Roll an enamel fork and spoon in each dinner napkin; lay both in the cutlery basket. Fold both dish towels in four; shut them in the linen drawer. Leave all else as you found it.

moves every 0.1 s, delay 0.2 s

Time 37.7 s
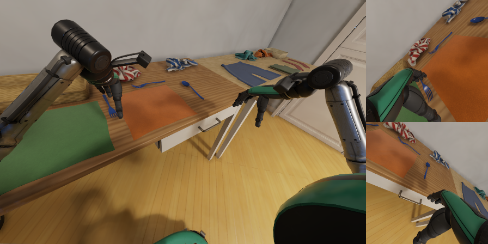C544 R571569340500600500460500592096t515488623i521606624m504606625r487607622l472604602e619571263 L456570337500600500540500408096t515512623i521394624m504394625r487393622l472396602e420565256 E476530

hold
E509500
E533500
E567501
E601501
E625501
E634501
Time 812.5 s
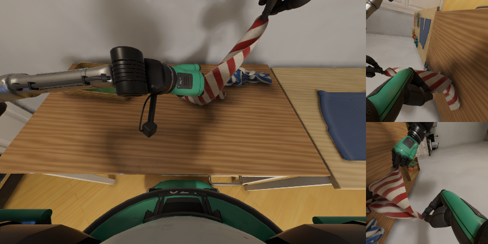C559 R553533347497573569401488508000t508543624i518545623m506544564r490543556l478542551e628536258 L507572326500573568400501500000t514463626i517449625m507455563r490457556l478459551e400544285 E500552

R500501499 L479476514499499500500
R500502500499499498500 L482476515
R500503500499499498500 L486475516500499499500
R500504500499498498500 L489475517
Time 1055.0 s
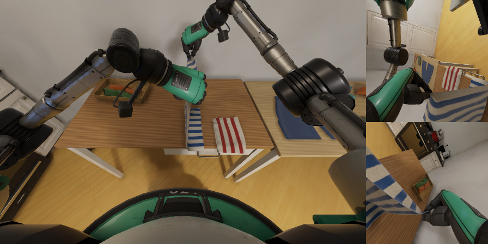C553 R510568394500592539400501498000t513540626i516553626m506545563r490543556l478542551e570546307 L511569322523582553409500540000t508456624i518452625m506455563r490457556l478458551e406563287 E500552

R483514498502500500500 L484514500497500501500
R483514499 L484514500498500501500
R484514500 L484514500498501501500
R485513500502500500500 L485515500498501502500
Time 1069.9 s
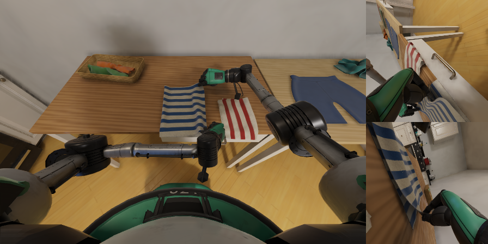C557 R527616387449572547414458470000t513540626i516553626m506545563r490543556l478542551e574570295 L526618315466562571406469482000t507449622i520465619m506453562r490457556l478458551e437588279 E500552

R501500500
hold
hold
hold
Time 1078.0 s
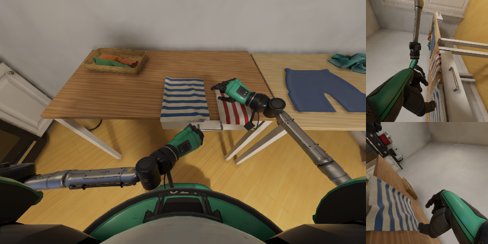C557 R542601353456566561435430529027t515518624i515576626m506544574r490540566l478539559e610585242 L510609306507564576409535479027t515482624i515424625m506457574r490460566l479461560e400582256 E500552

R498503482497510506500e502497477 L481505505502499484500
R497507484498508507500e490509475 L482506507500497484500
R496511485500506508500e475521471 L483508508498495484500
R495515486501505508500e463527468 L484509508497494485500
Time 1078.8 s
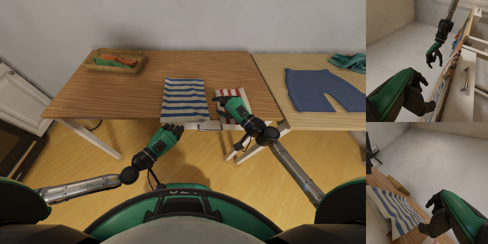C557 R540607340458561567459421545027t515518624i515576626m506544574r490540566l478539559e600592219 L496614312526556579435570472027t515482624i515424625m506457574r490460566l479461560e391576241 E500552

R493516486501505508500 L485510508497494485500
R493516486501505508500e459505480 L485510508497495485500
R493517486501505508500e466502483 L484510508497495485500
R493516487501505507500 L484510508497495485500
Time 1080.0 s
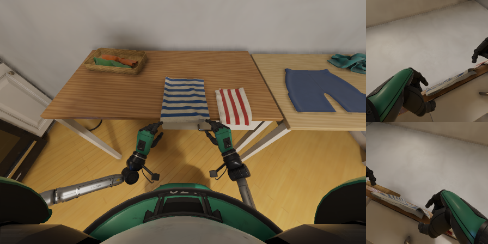C557 R531626324456544579498412547027t515518624i515576626m506544574r490540566l478539559e556597198 L477626322542543580497589454027t515482624i515424625m506457574r490460566l479461560e394581240 E500552

hold
hold
hold
hold
R500500501
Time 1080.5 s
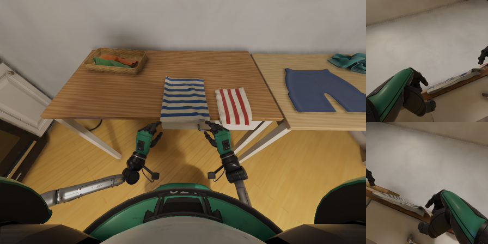C557 R531627323457543579500412547027t515518624i515576626m506544574r490540566l478539559e555597198 L476627322542542581501588453027t515482624i515424625m506457574r490460566l479461560e395582240 E500552

hold
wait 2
R497501508498500500500t500506500i499493500e508503505 L503502509497500500500t500495500i500505500
R494503515495500500500 L505504517494500500500
R492505520493500500500t500506500i500493500 L507503522493500500500t500495500i500505500
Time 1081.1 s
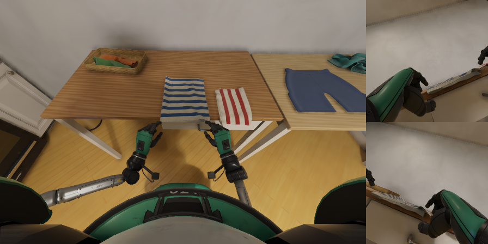C557 R531627323457543579500412547027t515518624i515576626m506544574r490540566l478539559e555597198 L476627322542542581501588453027t515482624i515424625m506457574r490460566l479461560e395582240 E500552

R493505519492500500500t500501500i500496499 L506503522493500500500t500496500i500505500
R494502517t500506499i501492498m500500499r500500499l500500499 L503501520t500499500i500501500
R497499515t500502500i500500499m500500501r500500501l501500500 L501499516t500496499i500505499m500500499r500500499e502500510
R499497514i500502500m500500501 L501498514t500499500i500502500m500500501r500499500
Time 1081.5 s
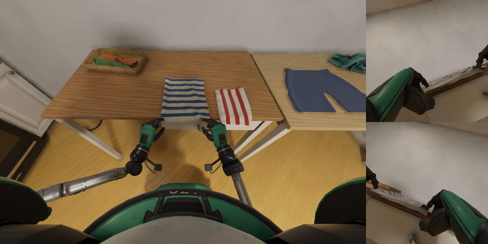C557 R528629330456549575500416555017t515524624i515568626m506543574r490540566l478539559e558600203 L479628330542549577501584446019t515477624i515430626m506457574r490460566l479461560e397583243 E500552

R500498513i499506502r500500501l500500501 L501498514t500497499i500505499m500500499r500500499
R500497512i499506502 L500497510499500500500t500492499i501509498m500500498r500500498l500499498
R500495506i500501500 L500495505t500500501i500501500m500499500r500500501l501500500
R500493501 L499493501t500496499i500505499m500500499r500500499l501500499
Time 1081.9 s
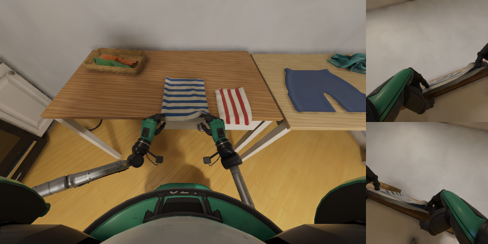C557 R527628336456550575500417556015t515526624i515567625m506543575r490540566l479539560e560602209 L479628336542550576501583445015t515474624i515433625m506457574r490459566l479461560e398584247 E500552

R500492499 L499492500t500504501i499494501m500500502r500500501l500500501
R500492499 L500492500i499496501r500500501
R500493501 L500492501l500500501
R500493502 L500493502
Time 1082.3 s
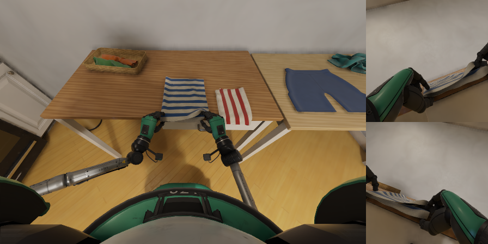C557 R527626337457550575500417556015t515526624i515568625m506544575r490540566l478539560e561602209 L479626337542550576501583444009t515471623i516437624m506457573r490460565l479461559e397583247 E500552

R500492503 L500493503
R501492503 L500492503
R501493504 L500492503
R500495504 L500495504
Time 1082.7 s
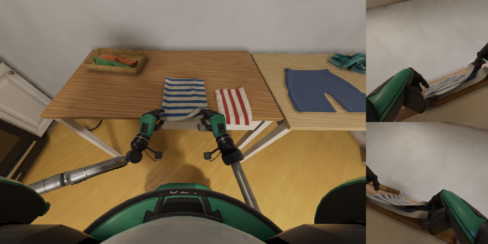C557 R527623338457550575500417556015t515526624i515568625m506544575r490540566l478539560e563602209 L479623338542550576501583444015t515474624i515432626m506457574r490460566l479461560e396582246 E500552

R500496504 L500497504
R500497505t500504499 L500498505
R500498506t500507499i500498500m500500499r500500499l500500499 L500498506
R500498507t500513498i500494499m500500497r500500498l501500498 L500498506t499495500
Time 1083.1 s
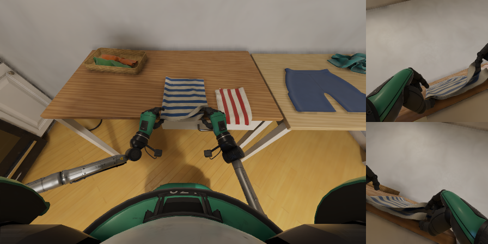C557 R527621339457551574499417556019t515522625i515568625m506544575r490540566l478539560e564602210 L479621339542550576501583444017t515477625i515432626m506457574r490460566l479461560e396581247 E500552

R500498507r500500497l501500497 L500499507t499494499
Rm500500497r500500497 Lt499492499
Rm500500497r500500497l500500498 L500500506t499490498
R499499506501500500500m500500497l500500498 L500500506501500500500t499489498
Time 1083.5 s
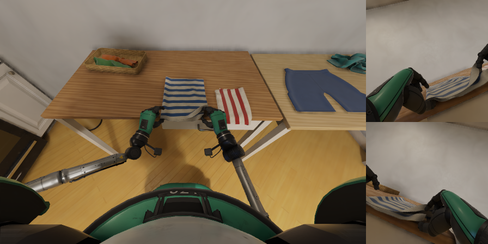C557 R528620341457551574499418557019t516519625i516563624m507544572r490540565l479539558e566603212 L479620340542551575501583444021t516480625i515432626m506457574r490460566l479461560e395581248 E500552

Ri500499500m500500497r500501498 Lt498487498
Rt499514498i500501500m500500497r500501498l500501498 L500500505t498486498
R500499502t500513498i500502500 L500499504t498485497
R500499498t500512498i500503500m499500500e499498495 L500498502t498484497
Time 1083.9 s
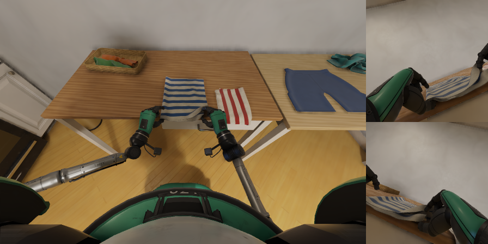C557 R528620341457552574499418557019t516519625i516562624m507544569r490540562l479539556e566603212 L479620340542551575500582443021t516480625i515432626m506457574r490460566l479461560e395581248 E500552

R501499494t499510499i500503501m500500502r499500500l500500501 L500496500t498484497
R501498491r499500501 L500495499t498483496
R501500488m500500502r500500502 L500496501
R501501487l501499501 L501499502t501503501
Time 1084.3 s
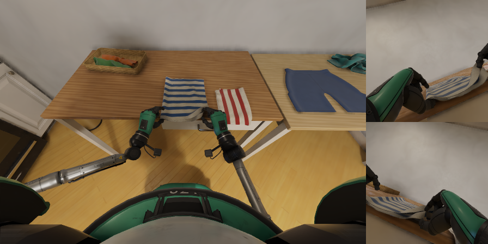C557 R528620339457551574499417556012t516528624i516564624m506544568r490541560l479540554e567602210 L479620339542551575501582443018t515477625i515432626m506457574r490460566l479461560e395580247 E500552

R500501486m500500502l501499501 L501499503t501509503
R500500488t500496500i499502500m500500505r500498503l500499504 L500498503t501510503
R500500492r500499503
Rm500500502r500499503l500500502
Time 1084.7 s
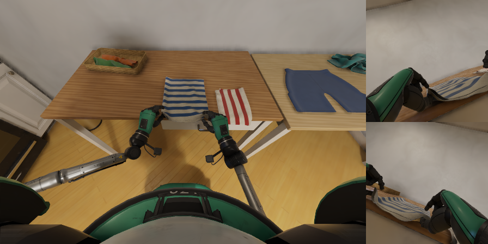C557 R528620333457551574499417556010t515530624i516566625m506543570r490541562l479540556e565600204 L479618340542550576501583444009t514468624i515432626m506457574r490460566l479461560e395581247 E500552

Rm500500501l500500501
Rr500500501
hold
hold
L500499501494500500500
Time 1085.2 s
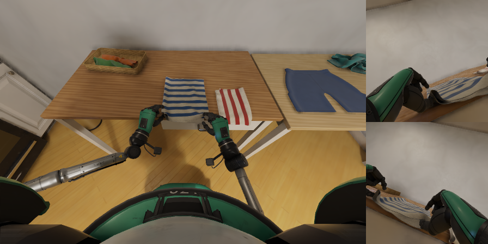C557 R528620331457551575499417556015t515526624i515568625m507543574r490540566l478539560e564599203 L479618340542550576501583444014t515473625i515432626m506457574r490460566l479461560e395580247 E500552

L500499502488500500500
L500497503486500500500
L499498502486500500500
L499498503485500500500
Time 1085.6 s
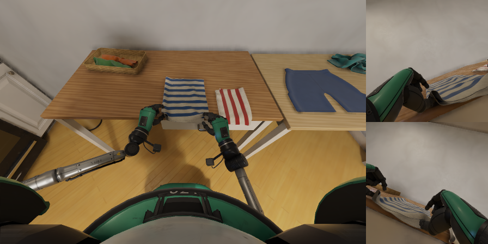C557 R528620331457551575499417556015t515526624i515568625m507543574r490540566l478539560e564599203 L479618341542558570501577436014t515474625i515432626m506457574r490460566l479461560e394579247 E500552

L500498503486500500500
L501498502491500500500
hold
hold
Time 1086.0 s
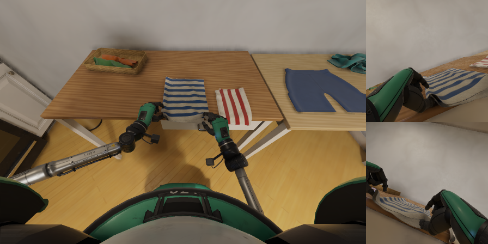C557 R528620331457551575499417556015t515526624i515568625m507543574r490540566l478539560e564599203 L479618342542570558501563422014t515474625i515432626m506457574r490460566l479461560e392576249 E500552

hold
L500502497t500492500i500506500
L500503495
L500504494i500506500
L500504495t500494500i501507500
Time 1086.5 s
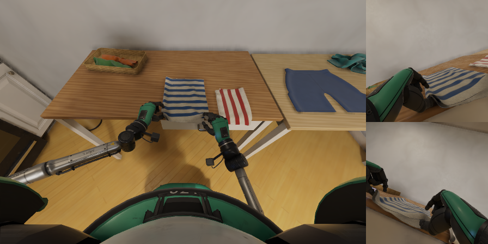C557 R528620331457551575499417556015t515526624i515568625m507543574r490540566l478539560e564599203 L479618341542571557501562421012t515472625i515433626m506457574r490460566l479461560e391575249 E500552

L500503496t500494500i501506500
Lt500494500i501507500
Lt500494499i501507499
Lt500493499i501507499
